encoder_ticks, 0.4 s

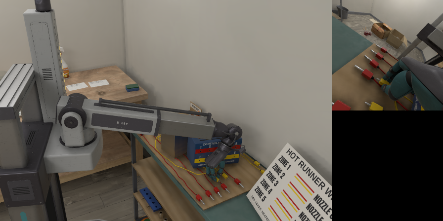R joints 4 80 226 -20 -110 157, 658 -117 879, 7 -10 -99, -94 -34 -3, 6, tips 14 35 122, 23 56 121, 6 57 123, -8 29 65, -17 31 57. Torso joints 704. Base. Camera 255 -1260 1884, 13 87 -48, 99 -14 1
2090,2956,226,1822,800,3833,6,14,35,122,23,56,121,6,57,123,-8,29,65,-17,31,57,704,0,0,2048

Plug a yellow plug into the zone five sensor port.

2098,2957,230,1817,802,3825,0,22,80,93,19,33,111,4,33,109,-8,29,64,-17,31,58,704,0,0,2048
